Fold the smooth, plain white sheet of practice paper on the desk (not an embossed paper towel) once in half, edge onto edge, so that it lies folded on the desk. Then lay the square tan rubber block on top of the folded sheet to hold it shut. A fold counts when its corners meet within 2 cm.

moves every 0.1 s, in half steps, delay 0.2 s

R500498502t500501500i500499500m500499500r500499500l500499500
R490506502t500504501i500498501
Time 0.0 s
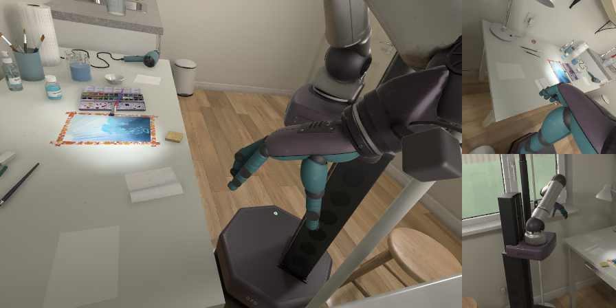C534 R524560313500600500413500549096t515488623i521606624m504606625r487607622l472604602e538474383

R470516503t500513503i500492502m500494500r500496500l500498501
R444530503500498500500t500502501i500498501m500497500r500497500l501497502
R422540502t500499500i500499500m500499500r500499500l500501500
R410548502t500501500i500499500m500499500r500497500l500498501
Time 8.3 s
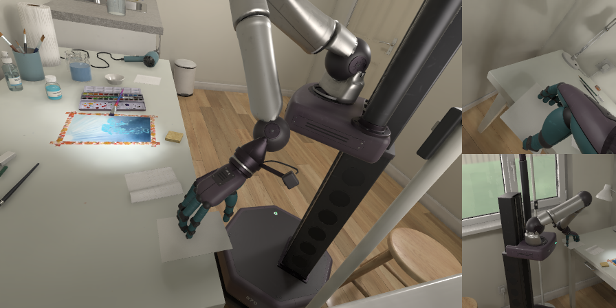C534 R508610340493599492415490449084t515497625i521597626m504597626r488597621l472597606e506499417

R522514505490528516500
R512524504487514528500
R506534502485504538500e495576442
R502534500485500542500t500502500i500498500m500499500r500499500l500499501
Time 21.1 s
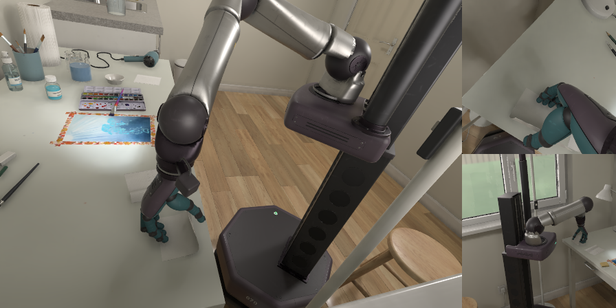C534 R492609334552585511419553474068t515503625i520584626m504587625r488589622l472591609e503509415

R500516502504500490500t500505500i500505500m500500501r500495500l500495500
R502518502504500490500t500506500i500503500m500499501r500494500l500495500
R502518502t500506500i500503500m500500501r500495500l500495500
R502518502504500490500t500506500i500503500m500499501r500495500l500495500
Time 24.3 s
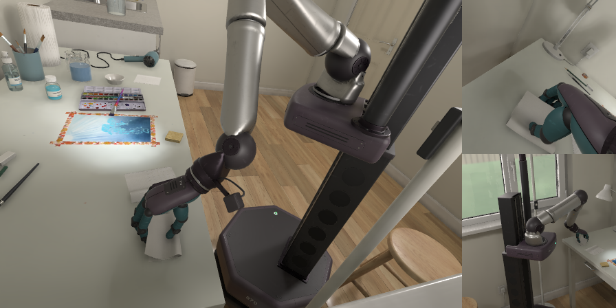C534 R483613331491599492405489470028t515526624i521569625m504569625r487569622l472571609e509498405

R504504502500500500500t500503500i500497500m500499500r500494500l500494500
R506504502502500496500
R506506502504500488500
R504506502507500478500t500503500i500498500m500499500r500498500l500498500
R502508502511500470500m500498500
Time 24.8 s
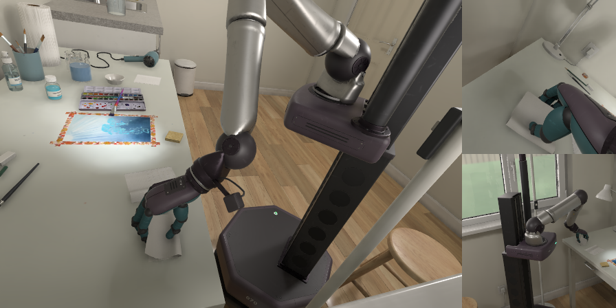C534 R483613332493599492405491470025t515528624i521567625m504568625r487564622l472566609e509498405

R498506500513500464500i500498500l500498500
R498504498513500460500t500502499i500497499m500498500r500498500
R498504498513500456500l500498500
R500504500513500456500i500498500m500499500
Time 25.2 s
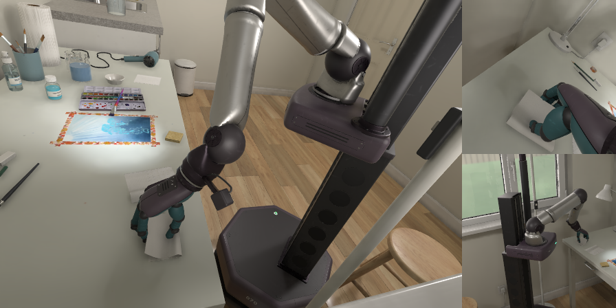C534 R483613332510599499405509470022t515529624i521566625m504566625r487562622l472564609e510496406

R500502500513500456500t500502500
R504502500511498460500t500500501i500502501m500502501r500502500l500502500
R506500502509498466500t500495501i500506501m500505501r500507500l500507500
R508500502507498474500t499492501i500509501m500507501r500510500l500509500
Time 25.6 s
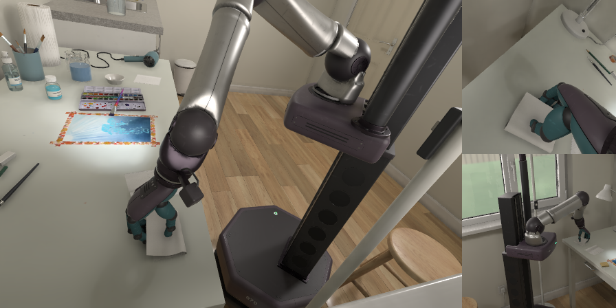C534 R483613331534594506410534472016t516531623i521562624m504563624r487561622l472563609e506504410

R508500502507500480500l501508500
Ri500508501m500506502
R506502502502500492500i500508501m500506502
Rm500506502
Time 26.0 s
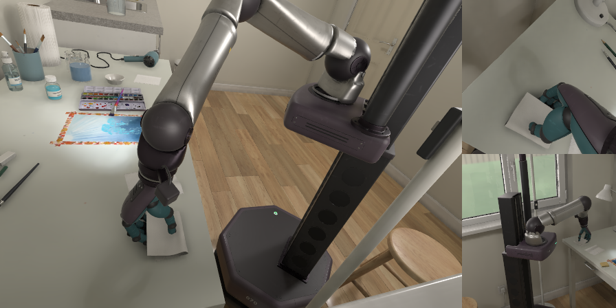C534 R484612332548587510417548473028t515524625i521566624m504567624r487570622l472572609e504509410

Ri500508501m500506502
hold
R506506502500500502500t500498500i500510502m500508503r500502500l500502500
R508506504496500512500m500509503
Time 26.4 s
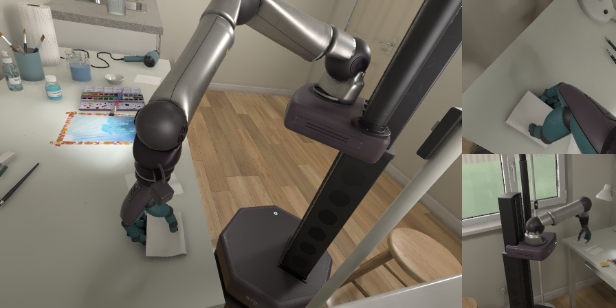C534 R484611332549586510418550473030t515523625i521569625m504569624r487571622l473573609e504509411

R514506506495500522500t500496500i500513501m500511502r500504500l500503500
R516508506491500528500i500514501m500512502
R518508508491500530500r500501500
R516508506489500532500i501512501m500510502
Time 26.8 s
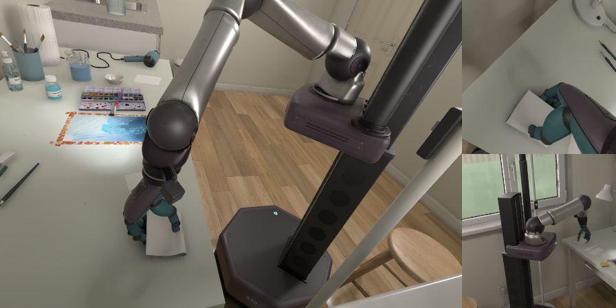C534 R485611332540592507413540472037t514520625i521572625m504573625r487575622l473576609e506504410

R514506506489500534500
R512504506489500534500
R512504506489500532500t501501500i500503500m500503501r500497500l500497500
R512502506493500522500t501506499i500495499m500498499r500496500l500496500
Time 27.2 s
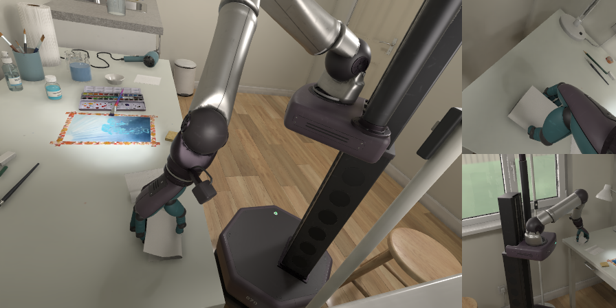C534 R486612332520598501407519470044t514519625i521580626m504578626r487574622l473576609e510495406

Rt500504500i500497500m500494500r500497500l500497500
R508498502500500502500i500495500m500494500
R506498502500500498500t500502500i500495500m500495500r500498500l500498500
R508500502m500495500
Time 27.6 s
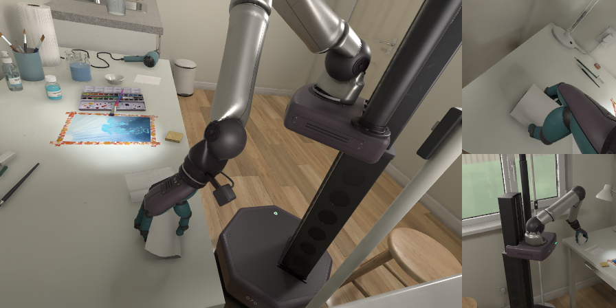C534 R487612333511599498405510470038t515523624i521578626m504574626r487571622l473573609e512492404

R506500502500500498500i500494500
R506500502t500500499i500498500m500499500r500499500l500498500
Rt500505499i500498499m500499499r500496500l500496500
Rt500507499i500498499m500498499
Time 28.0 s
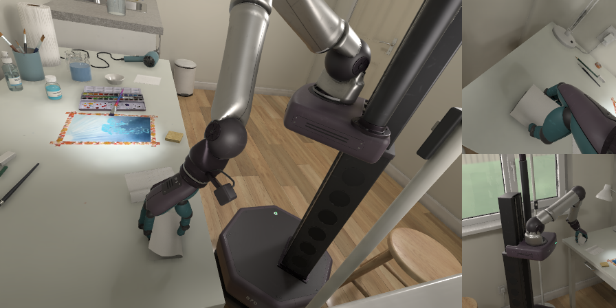C534 R488612333512599498405511470032t515524624i521571626m504569626r487569622l473571609e512492404

hold
R500502502502500494500
R500504500504500490500i500499500l500499500
R498506500504500486500r500499500
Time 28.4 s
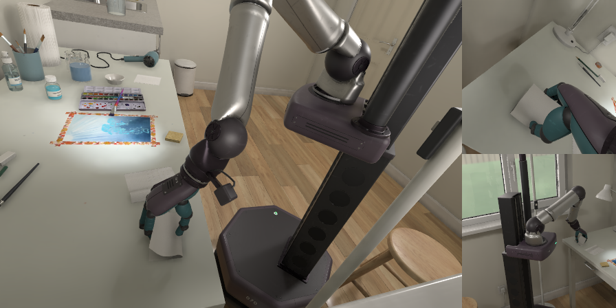C534 R488612333513599499405512470025t515529624i521570625m504567625r487565622l473568610e512492404

R500506500504500488500i500499500
R500506500
Rt500501500l500499500
hold
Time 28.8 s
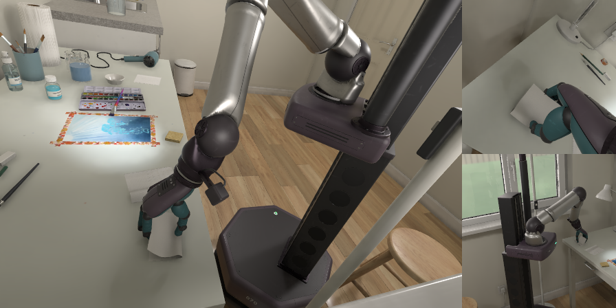C534 R487613333520598501406519470024t515529624i521569624m504566624r487564622l473567610e511494405

Rt501500500i500501501
hold
R506506502t500499500
R508506504500500502500i500502501m500501501r500501500l500501500
R510508504498500504500t500496501i500503501m500504501r500505500l500506500e506496488
R510508504498500506500t500494501i500504501m500505501r500508500l500508500
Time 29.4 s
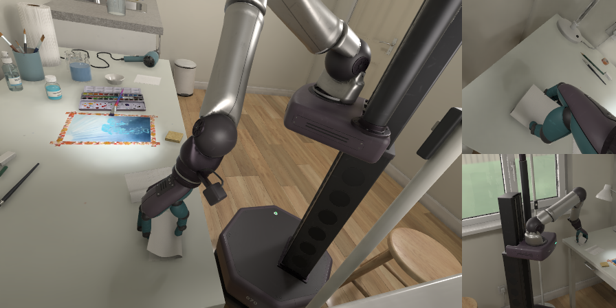C534 R487613333519598501406519470025t515527624i521568625m504567625r487564622l472566610e511494405

R512508504t500492501i500506501m500507501r500508500l500508500
R512508504500500504500t500491501m500508501
R512508504498500504500t500494500i500506500m500508500
Rt500499500m500507501r500501500
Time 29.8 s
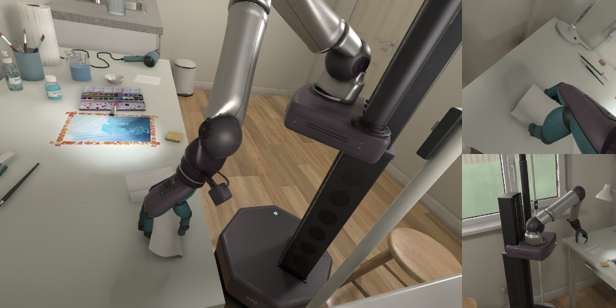C534 R488613333516599499406515470035t515520625i521571625m504570625r487573622l472575610e512492403

R508508504500498502500i500505501m500506501
hold
Rt500501500i501504501m500506502
hold
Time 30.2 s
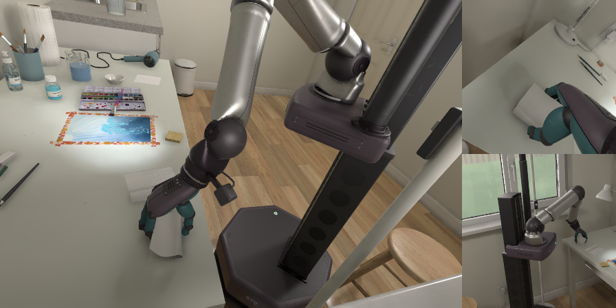C534 R489613333514599499406513470039t515519625i521573625m504574624r487574622l472576610e513491403

R502508502500500496500
R500506502504500488500
R498504500507502478500t500501499i500503500m499504501r500498500l500498500
R494504500509500472500t500506499i500499500m500501501r500495500l500496500
R494504498509500470500t500503500i500497501m500497501r500497500l500498500
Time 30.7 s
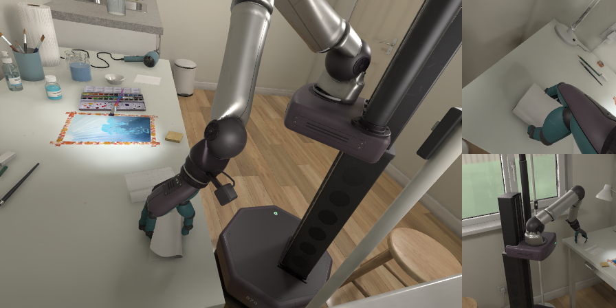C534 R489612333517599500406516470039t515520625i521573625m504574625r487574622l472576610e512492404

R494504500509500472500t500503500i500500501m500501501r500498500l500498500
R496506500507500476500i500498501m500497501r500499500
R498506500505500480500t500502500m500500501r500496500l500495500
R498506502504500484500t500504499i500499500m500499500r500496500
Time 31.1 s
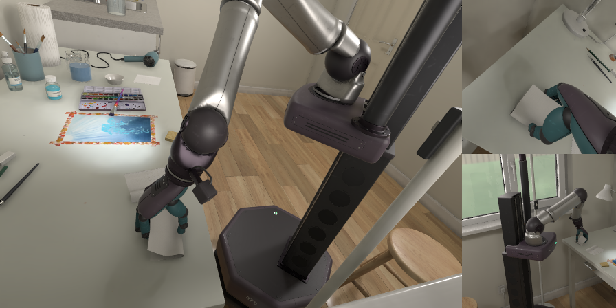C534 R487612332532595505410532471031t515524624i521570625m504571625r487570622l472573610e509498408

R500506500504500486500t500501500r500495500l500495500
R498506500504500488500t500503500i500499500m500500501r500496500l500496500
R498506500506500488500t500499500i500501500m500502501r500498500l500498500
R498506500504500488500t500504499i500499500m500501501r500499500l500499500
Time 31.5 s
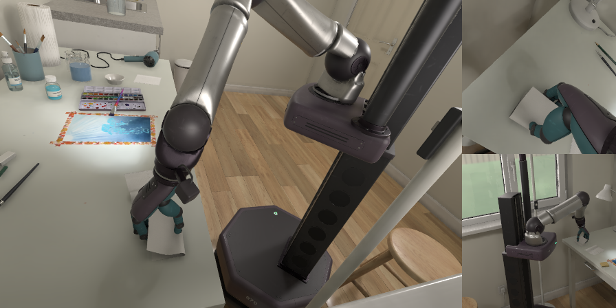C534 R487612332540591507413541472025t515526624i521566625m504567624r487565622l472567610e506502409

R500506502502500494500t500500501i500502500m500503501r500499500
R502506502500500502500t500503500i500501501m500502502
R506506504496500518500t500499500i500503501m500503502l500499500
R510508504491500530500t500504499i500500501m500502502r500499500l500498500
